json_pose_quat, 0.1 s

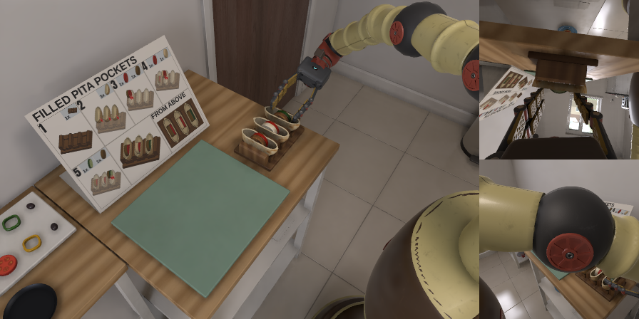R 665 -61 887, -24 93 -27, -94 -29 -17, 66. Camera 107 531 1635, 50 -38 -78, -60 -80 0
{"arm": {"position": [0.665, -0.061, 0.887], "rotation": [0.411, -0.672, 0.428, 0.442], "gripper": 0.066}}

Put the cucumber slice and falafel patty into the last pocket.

{"arm": {"position": [0.665, -0.061, 0.891], "rotation": [0.407, -0.674, 0.431, 0.440]}}
